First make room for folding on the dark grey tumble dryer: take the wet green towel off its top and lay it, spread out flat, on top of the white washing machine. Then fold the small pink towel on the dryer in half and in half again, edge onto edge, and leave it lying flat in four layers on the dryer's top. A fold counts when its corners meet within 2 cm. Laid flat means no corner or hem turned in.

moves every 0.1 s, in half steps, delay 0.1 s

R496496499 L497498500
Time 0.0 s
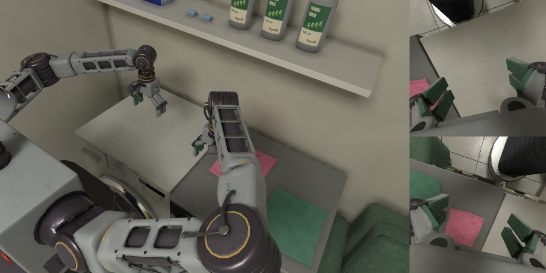C544 R519665390500600500416500555112e518598290 L453678469500600500416500555112e355640469

hold
R499496499
R503496497500502500500 L496496499
R506496494501504499500
R507496493501504499500
R510494493501506499500
R513494493500508497500e496492501
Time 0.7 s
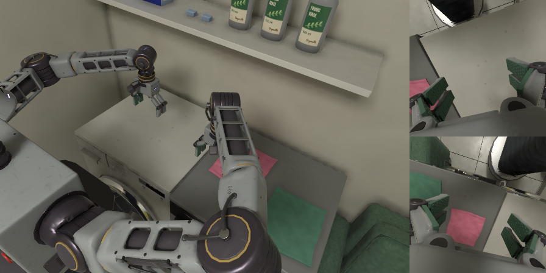C544 R520665390500600501418499557112e518599289 L453678469500600500416500555112e355640469

R515492490500508497500e494492500
R518492487501508499500e496496496
R521492487501510499500e497498494
R524492484503512497500e497500494
R525494483503512497500e497500492
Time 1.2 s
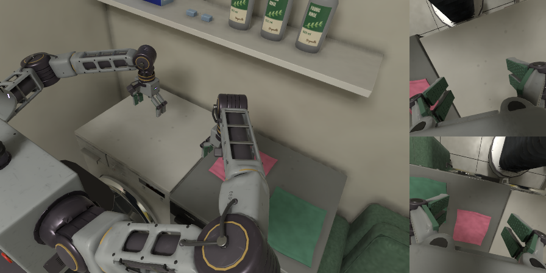C544 R526664387501600502422500563112e517599286 L453678469500600500416500555112e355640469

R527492481501514499500e497500492
R528492480500514497500e497500492
R530494479501516496500e496502490
R531492477503516497500e494502486
R534494474501516499500e496504484
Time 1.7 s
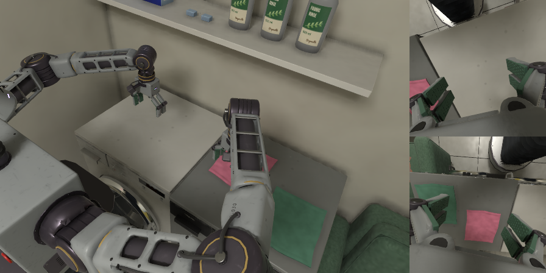C544 R534663382504600504432500573112e516600280 L453678469500600500416500555112e355640469

R535494473501518499500e497504486
R534496471503520497500e496506484
R535496470503520497500e494506483
R534498469503518500500e496508484
R535498467503520500500
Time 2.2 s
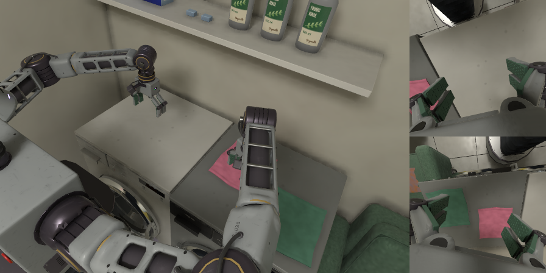C544 R545662375506600506446498584112e514603274 L453678469500600500416500555112e355640469

R534500466503520500500
R534502466503520500500
R532506464503520500500
R531508466501522499500
R531508466503522500500e501518487
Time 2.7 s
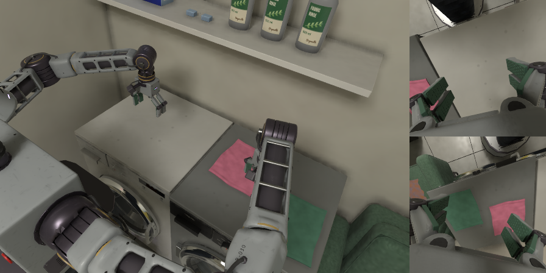C544 R555664366506599509463494593112e513608267 L453678469500600500416500555112e355640469

R529510464501520501500e504528484
R527512464501520501500e504528487
R527516467501520501500e504528487
R525516469503520503500e506530489
R524518470503520503500e506528491
